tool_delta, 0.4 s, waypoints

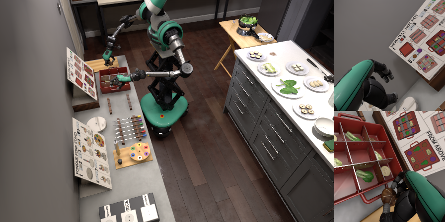R -505 1339 1796, 11 98 15, -63 18 -76, 24, tips 17 20 107, 16 73 108, 6 44 64, -10 42 57, -22 42 52. L -379 1202 1337, -60 74 -29, 78 63 -1, 31, tips 15 -24 124, 23 -70 125, 6 -70 125, -10 -40 66, -22 -38 59. Base. Camera 1435, 0 74 67, 100 0 0

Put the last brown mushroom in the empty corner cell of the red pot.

R592475505507500492485t500504499i500496499m500500500r500499500l500500500 L500500500500500500501t500500500i500500500m500501500r500500500l500500500 B500500500
